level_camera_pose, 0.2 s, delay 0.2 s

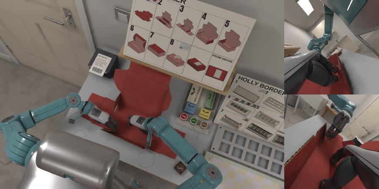R -19 1404 414, 0 100 1, -80 -1 60, 60, tips 16 9 124, 21 83 125, 4 83 125. L -139 1370 408, 48 85 -22, -77 53 35, 4, tips 15 -37 124, 21 -57 126, 4 -56 125. Base. Camera 2281, 0 92 39, 100 0 0
R495851354500600501420499560060t500500500i500500500m500500500 L465843352548585478423553535004t500500500i500500500m500500500 B500500500

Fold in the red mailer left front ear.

R495853353499600501420499560059t499501500m500501500 L461841358548585478423553535004i500500499
